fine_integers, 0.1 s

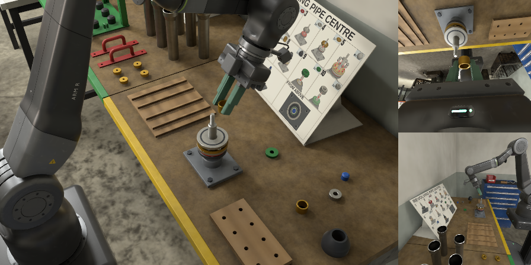R 495 5 207, -50 0 -87, 0 -100 0, 26. Base. Camera 114 -599 809, 34 64 -69, 87 -48 -2
49452,496,20697,-30314,0,8134,2565,0,0,0

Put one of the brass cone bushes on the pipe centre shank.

48315,2423,19809,-30276,11,8145,1462,-7,5,1
